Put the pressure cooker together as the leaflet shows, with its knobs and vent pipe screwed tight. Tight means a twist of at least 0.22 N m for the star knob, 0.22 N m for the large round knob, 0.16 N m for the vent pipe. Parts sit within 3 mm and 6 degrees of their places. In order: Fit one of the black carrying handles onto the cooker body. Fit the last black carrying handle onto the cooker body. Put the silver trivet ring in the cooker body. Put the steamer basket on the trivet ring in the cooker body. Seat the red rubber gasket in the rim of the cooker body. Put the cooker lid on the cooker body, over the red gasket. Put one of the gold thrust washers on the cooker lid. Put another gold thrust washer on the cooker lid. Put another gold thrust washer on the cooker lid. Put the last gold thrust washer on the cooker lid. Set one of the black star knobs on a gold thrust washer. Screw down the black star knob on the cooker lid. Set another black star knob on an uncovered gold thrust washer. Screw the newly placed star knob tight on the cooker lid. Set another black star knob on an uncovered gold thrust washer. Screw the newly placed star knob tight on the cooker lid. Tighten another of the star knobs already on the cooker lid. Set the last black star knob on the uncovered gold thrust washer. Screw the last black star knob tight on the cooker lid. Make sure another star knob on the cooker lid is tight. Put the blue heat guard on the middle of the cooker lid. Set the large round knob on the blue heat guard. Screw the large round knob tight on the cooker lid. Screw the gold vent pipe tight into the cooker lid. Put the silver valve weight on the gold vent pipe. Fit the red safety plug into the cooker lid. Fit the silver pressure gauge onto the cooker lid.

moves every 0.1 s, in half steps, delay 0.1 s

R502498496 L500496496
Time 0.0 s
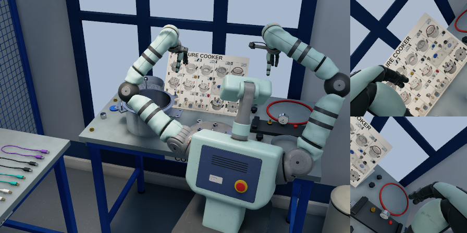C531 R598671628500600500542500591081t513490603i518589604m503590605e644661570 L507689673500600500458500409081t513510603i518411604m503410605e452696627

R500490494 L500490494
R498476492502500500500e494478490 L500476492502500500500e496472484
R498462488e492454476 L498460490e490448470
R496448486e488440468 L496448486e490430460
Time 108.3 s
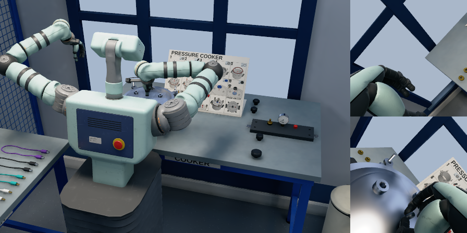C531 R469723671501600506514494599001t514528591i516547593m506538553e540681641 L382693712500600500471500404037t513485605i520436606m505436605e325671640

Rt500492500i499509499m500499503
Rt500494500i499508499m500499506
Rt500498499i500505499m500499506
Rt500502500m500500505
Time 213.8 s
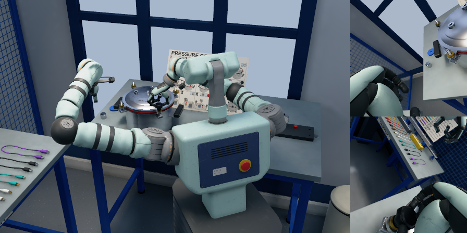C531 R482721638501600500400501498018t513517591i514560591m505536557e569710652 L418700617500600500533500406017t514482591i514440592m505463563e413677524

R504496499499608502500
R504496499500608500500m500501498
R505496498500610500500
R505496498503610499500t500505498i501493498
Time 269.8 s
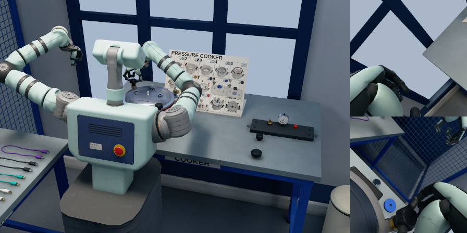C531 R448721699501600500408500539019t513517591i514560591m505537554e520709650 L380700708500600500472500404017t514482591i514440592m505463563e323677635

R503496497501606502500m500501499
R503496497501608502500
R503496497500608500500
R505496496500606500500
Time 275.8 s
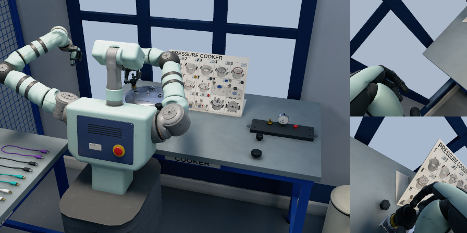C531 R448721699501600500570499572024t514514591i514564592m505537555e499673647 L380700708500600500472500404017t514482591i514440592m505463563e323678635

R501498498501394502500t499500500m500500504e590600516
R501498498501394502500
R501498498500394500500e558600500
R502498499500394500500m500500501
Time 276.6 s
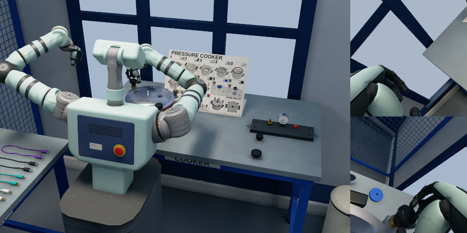C531 R449721699500600500425500567024t513514591i514564592m505537562e524706649 L381700708500600500472500404017t514482591i514440592m505463563e323678635

R499498498500394500500
R501498496500394500500t500503500i500497500
R501496496500394500500t500505500i500495500
R501496496500402500500i500495500
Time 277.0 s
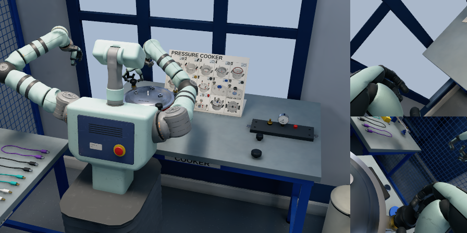C531 R448721699500600499400500492023t513514591i514564592m505537562e512706651 L380700708500600500472500404017t514482591i514440592m505463563e323677635

R501496496502440499500t500501500i500499500
R501496496502486499500t500501499i501498498
R503498495501542498500t500504499i501495498m500500497
R505498496501586498500t500506498i501494498
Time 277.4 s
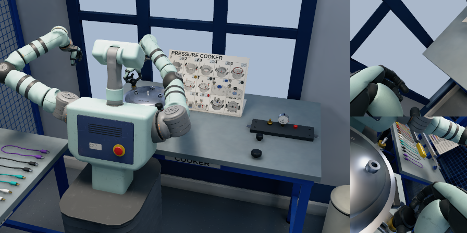C531 R448721699498600499414498449020t514516591i514561591m505537562e499699652 L380700708500600500472500404017t514482591i514440592m505463563e323677635

R505496496500602500500t500505499i500496499e587550490
R503496497500606500500t501505499i501495499m500500497
R503496497500608500500i501494498
R503498495502608501500i501493498m500500497
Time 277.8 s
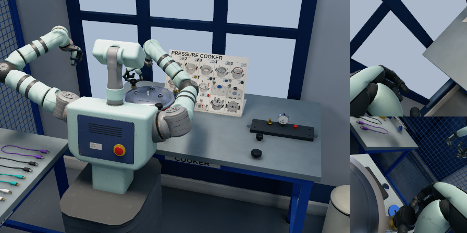C531 R448721699500600500402500517019t513517591i514561591m505537559e517708650 L381700708500600500472500404017t514482591i514440592m505463563e323677635

R503498495502606501500m500500497e529474494
R503496495501606502500
R503496495500606500500m500500498
R503496495502608499500m500501498
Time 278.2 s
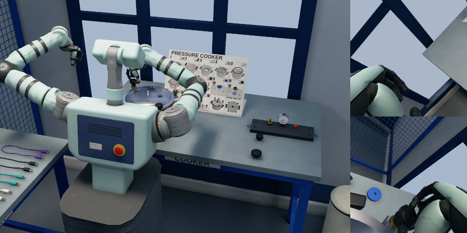C531 R448721699500600500445500583019t513517590i514561591m505537555e524701649 L380700708500600500472500404017t514482591i514440592m505463563e323677635

R503496495502608499500t501505499
R503496495502606499500
R503496495502606499500
R503496495502600499500e404438492
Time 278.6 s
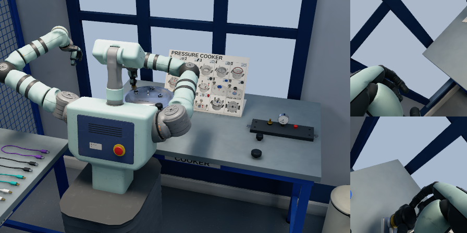C531 R448721699500600499522501598019t514518590i514561591m505538553e514684649 L380700708500600500472500404017t514482591i514440592m505463563e323677635

R503494495501562498500e437480497
R501494496501522498500e478516504
R503496495502522499500t500503499i500495499
R503498495502558499500t500501500i500499500
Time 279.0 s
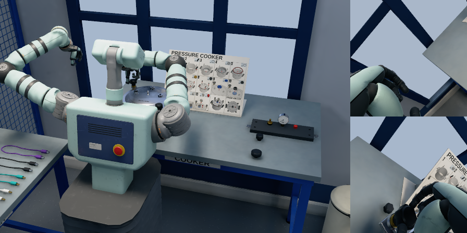C531 R448721699500600500565500576019t514518591i514561591m505538553e502677648 L380700708500600500472500404017t514482591i514440592m505463563e323677635

R501496496501576498500t500499500i500501500
R501494498502548499500t499498500i500502500
R503494497502498499500i500502500
R506496498502444499500t500498500i500501500e553510512
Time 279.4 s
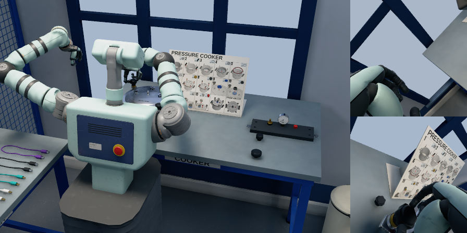C531 R448721699500600500589500545021t514516591i514563591m505538553e489672645 L380700707500600500472500404017t514482591i514440592m505463563e323677635

R505498496500408500500i500501500
R503496497500396500500t500499500m500499502
R499496498501394502500i499501500m500499505
R499498498501394502500e584600511
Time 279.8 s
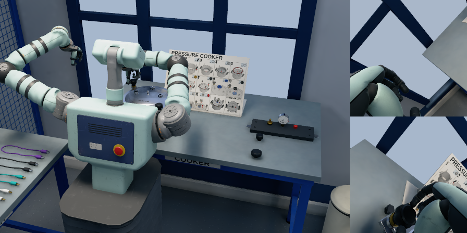C531 R449721699501600500549500587024t514515591i514564591m505537553e506678648 L381700707500600500472500404017t514482591i514440592m505463563e323677635

R500498500500394500500m500500505e566610506
R502498499500394500500t499500500
R504498499501396502500m500500503
R503496497501394502500m500500502
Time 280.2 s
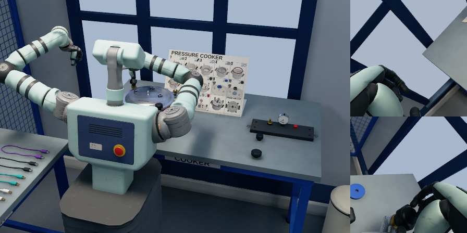C531 R448721699501600500470500595024t514514591i513565591m505537559e521699650 L381700708500600500472500404017t514482591i514440592m505463563e323678635

R501498498501394502500m500500502
R499498498499394502500e468536505
R499498498498394501500
R499498498500394500500
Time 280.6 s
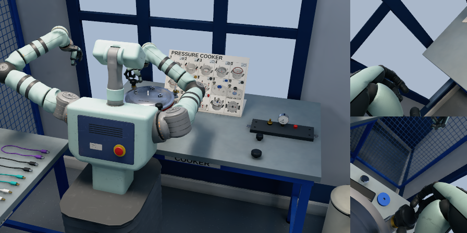C531 R449721699500600500411500545024t513514591i513565591m505537562e521709649 L381700708500600500472500404017t514482591i514440592m505463563e323677635

R501498498502394499500t501504500i501496500
R501498496502394499500t501505500i501495500
R500496494500412500500i501495500
R501496496500454500500t500499500i500499500
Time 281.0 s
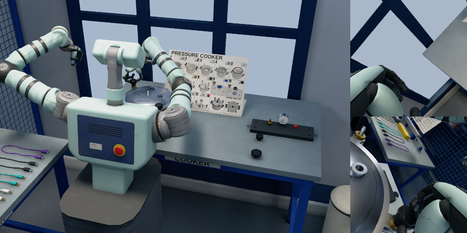C531 R448721699499600499406499465020t514517591i514562592m505537562e505703652 L381700708500600500472500404017t514482591i514440592m505463563e323677635

Rt499502499i500497499m500500499
Rt498506498i500495498m500500497
R503496495501500498500t499508498i501494498
Rt499508498i501492497m500500497
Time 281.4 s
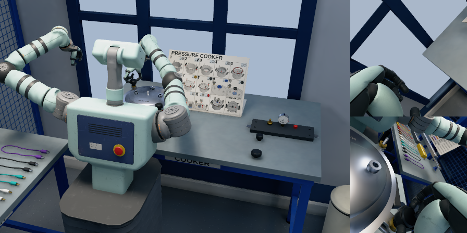C531 R448721699499600499415498447019t515517591i514561591m505537561e497698652 L381700707500600500472500404017t514482591i514440592m505463563e323677635

Ri501493498m500500497
R501496496502518499500t499505499i501495499
R501496498502558499500t499506498i501494498m500500497
R503496497500592500500t500506498i501495498e588558495
